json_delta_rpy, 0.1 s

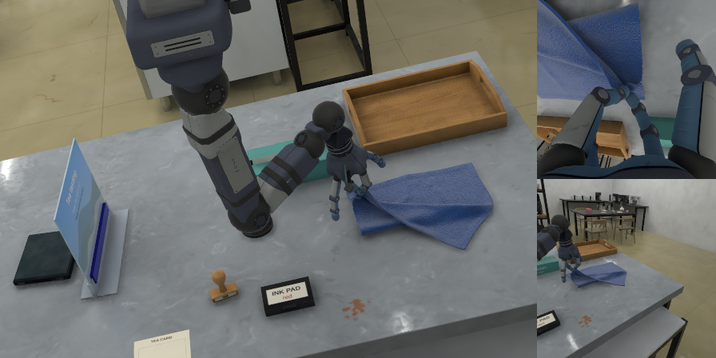R 282 162 63, 18 10 -98, -61 80 -3, 0, tips 0 -5 146, 90 0 145, 0 9 146, -90 0 145. Base. Camera 119 -1269 1320, -2 78 -63, 98 -12 -18

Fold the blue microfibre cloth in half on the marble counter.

{"arm": {"position": {"x": 0.0, "y": 3.6, "z": -7.1}, "rotation": {"roll": -1.0, "pitch": 1.6, "yaw": 2.2}}}
